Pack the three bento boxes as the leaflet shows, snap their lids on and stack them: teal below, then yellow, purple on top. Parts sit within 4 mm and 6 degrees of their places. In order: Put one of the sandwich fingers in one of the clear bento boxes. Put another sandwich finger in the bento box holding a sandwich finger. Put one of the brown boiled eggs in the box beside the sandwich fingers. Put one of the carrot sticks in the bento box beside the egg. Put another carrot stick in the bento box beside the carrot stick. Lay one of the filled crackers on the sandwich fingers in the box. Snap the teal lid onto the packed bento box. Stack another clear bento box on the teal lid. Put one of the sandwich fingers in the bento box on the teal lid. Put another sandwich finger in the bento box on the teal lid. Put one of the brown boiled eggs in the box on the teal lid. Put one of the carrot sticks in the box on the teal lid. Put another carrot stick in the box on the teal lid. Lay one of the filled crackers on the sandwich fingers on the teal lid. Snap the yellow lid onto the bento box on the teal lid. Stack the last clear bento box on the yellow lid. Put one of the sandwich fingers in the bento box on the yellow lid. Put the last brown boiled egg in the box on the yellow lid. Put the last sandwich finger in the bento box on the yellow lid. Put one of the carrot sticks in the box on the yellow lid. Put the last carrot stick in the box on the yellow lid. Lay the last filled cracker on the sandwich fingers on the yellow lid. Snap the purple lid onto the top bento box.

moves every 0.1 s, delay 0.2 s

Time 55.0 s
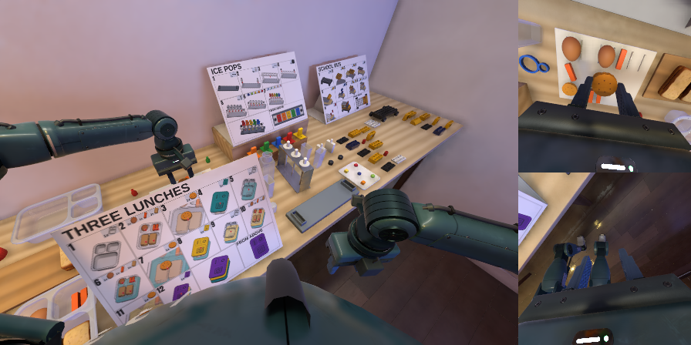C544 R549613295501600500600499508051e620565271 L446615360499600500413499451043e397540306 E506545

L517500495499504499500
L507499499
L501501499500500500500
L500500500
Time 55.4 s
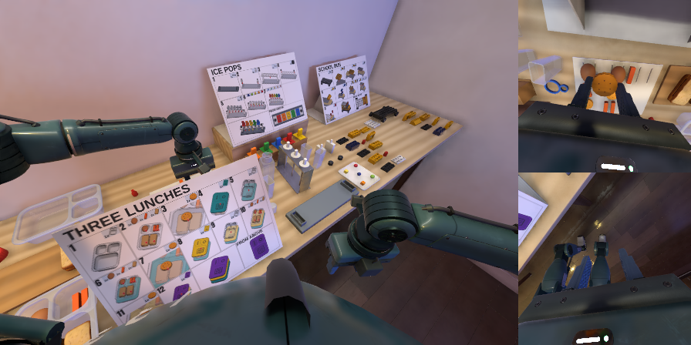C544 R549614295501600500600499508051e620566271 L455615357500600500409500458043e401540309 E506545

hold
hold
B499501501
B497504504
B494508507
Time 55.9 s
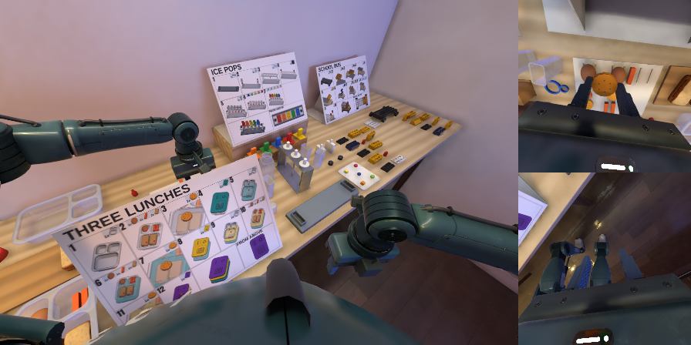C544 R549614295500600500600500508051e620566271 L455615357500600500410500457043e401540309 E506545

B490513511
B487517515
B484521519
B481524522
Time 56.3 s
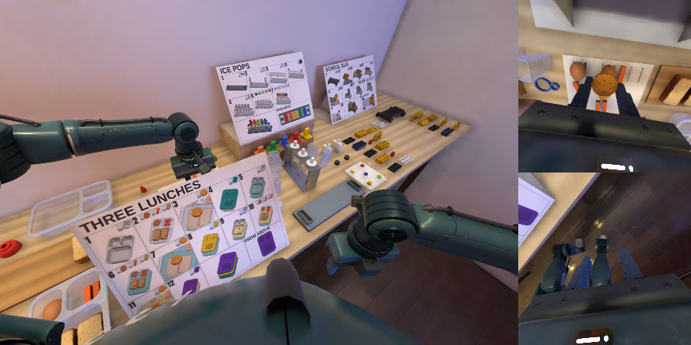C544 R549614295500600500600500508051e620565271 L455615357500600500410500457043e400540309 E506545

B479527525
B477530527
B475532529
B473534531
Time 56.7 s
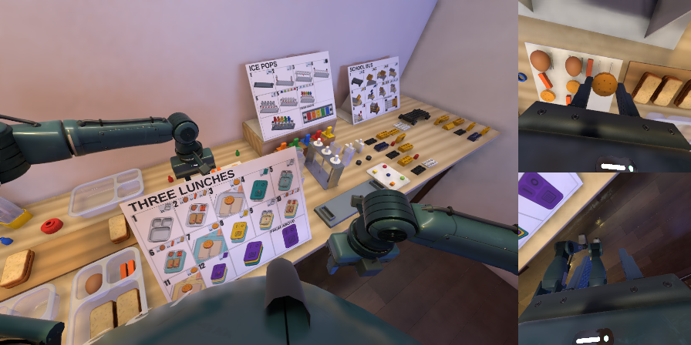C544 R549614295501600500600500508051e620565271 L455615357500600500410500457043e401540309 E506545

B472535532
B471536533
B471536533
B471536533
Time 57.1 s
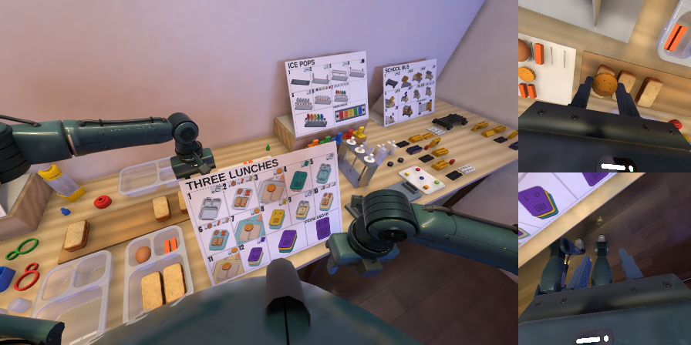C544 R549614295501600500600500508051e620566271 L455615357500600500410500457043e401540309 E506545

B472535533
B473534532
B474533529
B475531527
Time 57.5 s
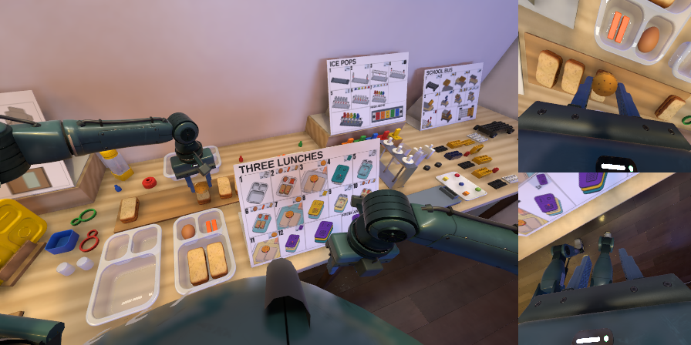C544 R550614295501600500600499508051e620566271 L455615357500600500410500457043e401540309 E506545

B478528526
B480525524
B483521520
B486518516
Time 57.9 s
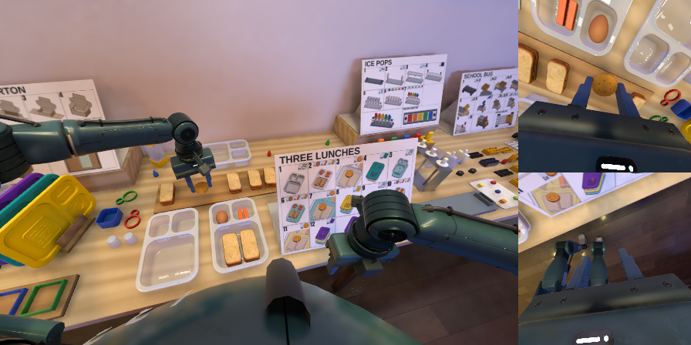C544 R550614295501600500600499508051e620566271 L455615357500600500410500457043e401540309 E506545

B490514512
B493510509
B496506505
hold
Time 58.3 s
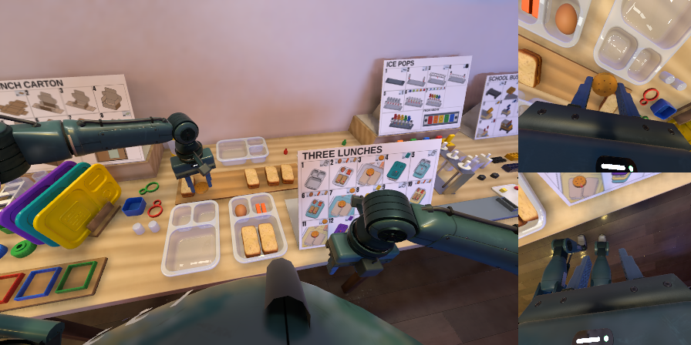C544 R550614295501600500600499508051e620566271 L455615357500600500410500457043e401540309 E506545

hold
R487501509500499500493
R472502518500498500500
R457504526500497500500
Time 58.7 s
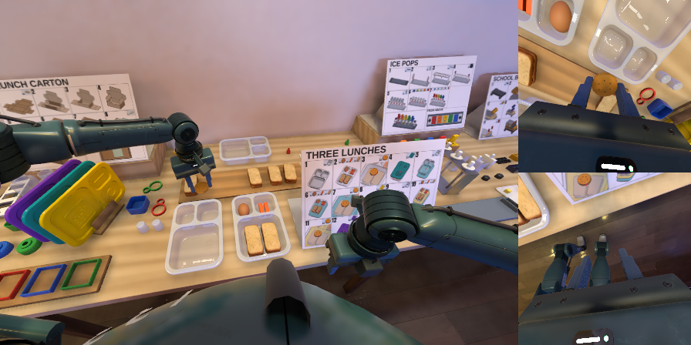C544 R547614297501600500600500509046e618567274 L455614357500600500410500457043e400540309 E506545

R449506531500496500500
R445507534500496500500
R444507535500496500500
R444509536501496501500
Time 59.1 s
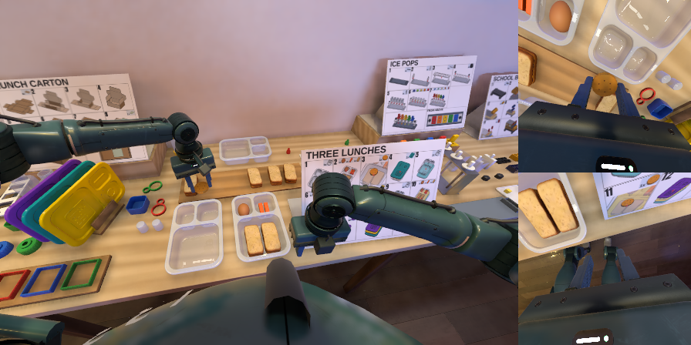C544 R526616310501600499599499514044e597573290 L455614357500600500410500457043e401540309 E506545

R448512535501496501500
R465517525501497501500e465499512
R481520513
R493514505
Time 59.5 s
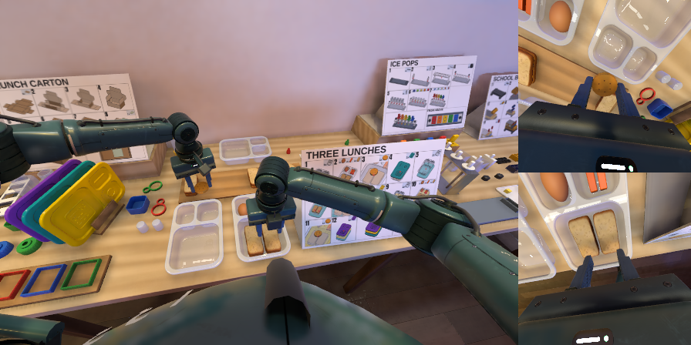C544 R505622324501600499598499520044e576573300 L455615357500600500410500457043e401540309 E506545

R498507502
hold
R501500500500500500500
R501500500
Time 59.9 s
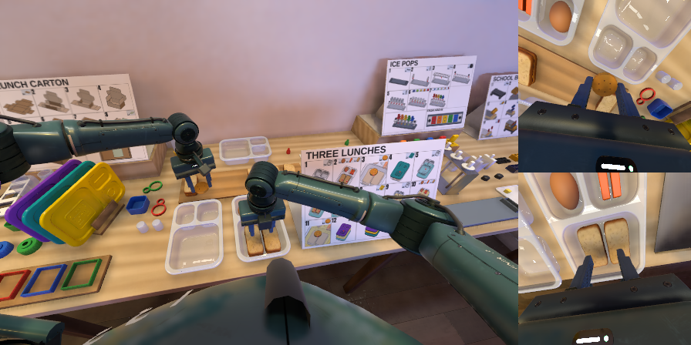C544 R503626325500600500598500520044e574574300 L455615357500600500410500457043e401540309 E506545

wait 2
R502508501
R503516501500501500500
R503519501
R501516501
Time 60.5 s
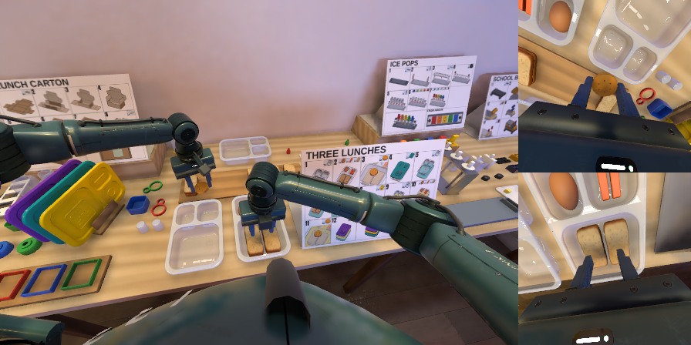C544 R504628325500600500598500520044e574576299 L455615357500600500410500457043e401540309 E506545

R500510501
R500504500
hold
hold
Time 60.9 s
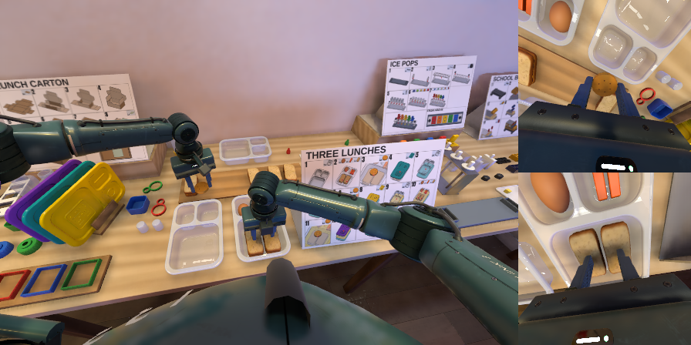C544 R504634326500600500598500519044e574577298 L455615357500600500410500457043e401540309 E506545

R500500500
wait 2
R500501500
R500502500
R500502500
R499503500
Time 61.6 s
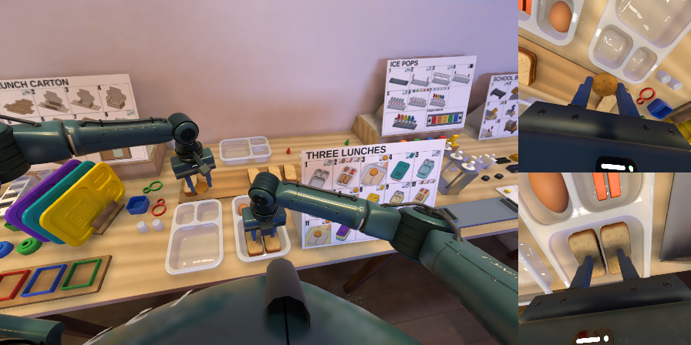C544 R504634326500600500598500519044e574578298 L455615357500600500410500457043e401540309 E506545

R498503499
R497502498
R497502498
hold
hold
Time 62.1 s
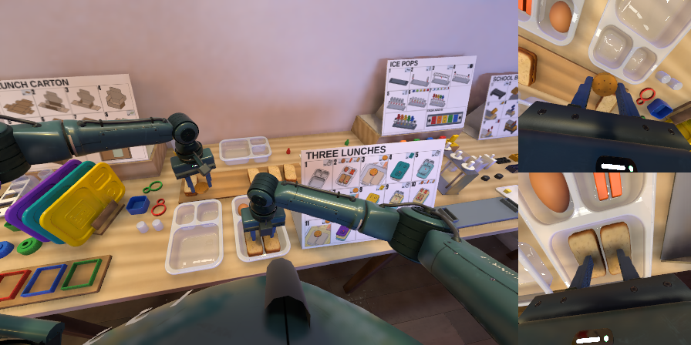C544 R504634325500600500598500519044e573578298 L455615357500600500410500457043e401540309 E506545

hold
R500487500
R501470502500503501500
R503453511500514504500
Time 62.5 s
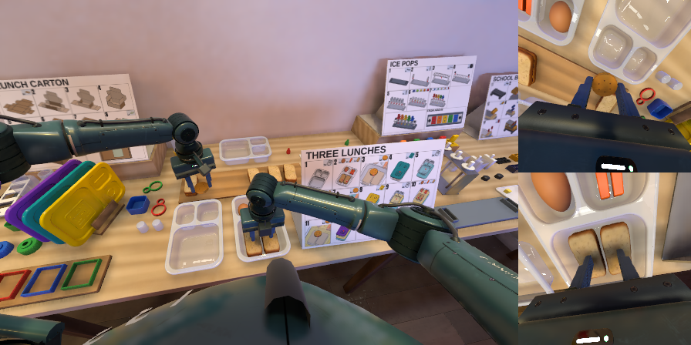C544 R503633325500600500598500519044e574577298 L455615357500600500410500457043e401540309 E506545

R505446519499527509487 L502500499
R506449526497537513500 L510500493
R507458529495543515500e512494500 L522500485
R506462531492546515500 L534501477
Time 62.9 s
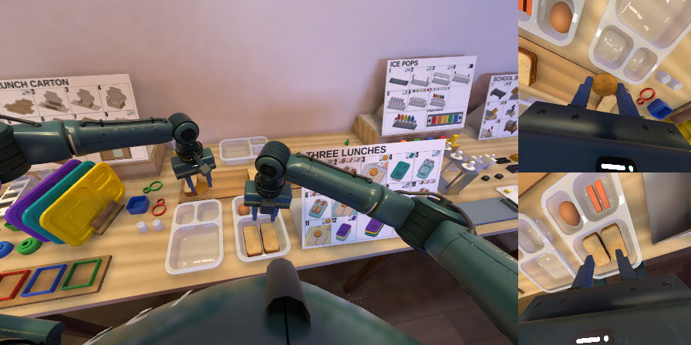C544 R505611333488599500598512482031e578573300 L457615356500600500410500457043e401540309 E506545

R506463533489545516500 L543502471
R506464533487544516500 L546503469
R506464533485544516500 L548503467e527502514
R505466532482542516500 L548502467
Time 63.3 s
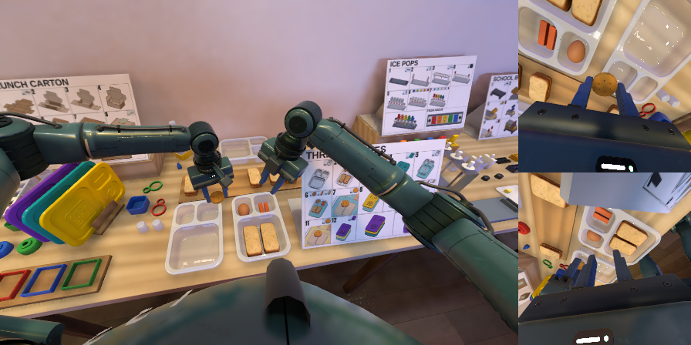C544 R508594347465594501559523422031e580571300 L474615344500600500410500457043e408542313 E506545

R505469531481539516500 L548502468499501500500
R504480524485530512500 L547508469
R503492515489519508500 L542516472
R501498508494510505500 L527520481
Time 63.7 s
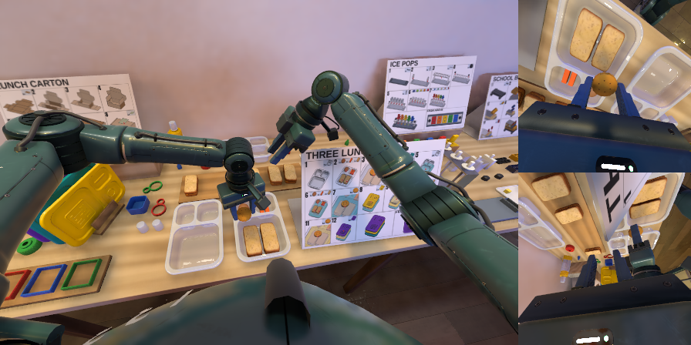C544 R510581359446584503503506400031e578568302 L496617330499600500409499458043e424544319 E506545

R500500503498504502500 L511520492
L503513498e504505500
L501506500e503498501
Le500500500
